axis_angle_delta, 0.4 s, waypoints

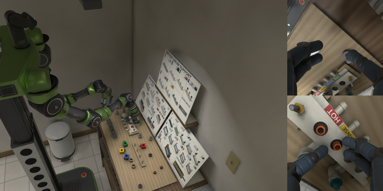R 590 46 56, -14 5 -99, -81 58 14, 22, tips 0 -19 144, 12 19 146, -12 20 146. L 458 235 124, 0 -1 -100, 82 57 0, 39, tips 0 29 146, 12 -27 146, -12 -27 146. Base. Camera 172 -1090 1353, 31 70 -65, 92 -38 4

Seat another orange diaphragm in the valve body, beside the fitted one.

right position: -0.4 -0.9 3.0; rotation: -0.48 -0.86 -0.16 0.3; gripper: 3.0; thumb: 0.0 -0.7 0.3; index: 0.0 0.0 0.0; middle: 0.0 0.0 0.0
left position: 0.1 0.0 0.0; rotation: 0.36 0.93 -0.02 0.1; gripper: 3.9; thumb: 0.0 0.0 0.0; index: 0.0 0.0 0.0; middle: 0.0 0.0 0.0
base: 0.0 0.0 -0.1
